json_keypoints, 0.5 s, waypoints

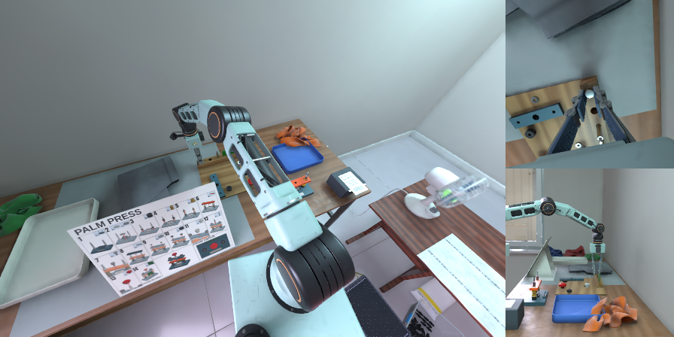R 651 267 62, 0 0 -100, 98 19 0, 18. Base. Camera -6 119 736, 62 -13 -78, -21 -98 0
{"arm": {"points": [651.2, 267.0, 182.4, 632.6, 263.5, 62.4, 670.2, 270.7, 62.5]}, "base": [0.0, 0.0, 0.000]}

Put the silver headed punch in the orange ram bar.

{"arm": {"points": [636.5, 241.5, 310.4, 626.9, 239.7, 190.4, 646.7, 243.5, 190.4]}}
